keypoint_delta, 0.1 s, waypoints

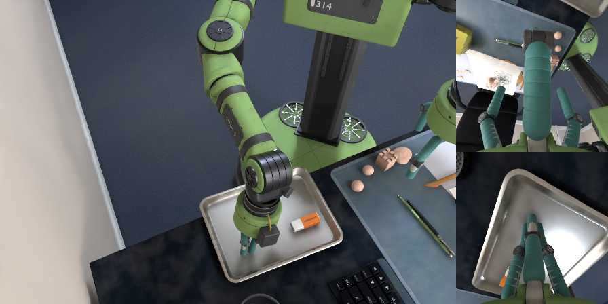R 12 823 313, -16 97 -20, -97 -12 20, 7. L 318 593 378, 0 100 0, -93 0 36, 102. Camera 841, -3 83 55, 100 3 0

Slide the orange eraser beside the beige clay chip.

R516499507498501500491500508 L500500500
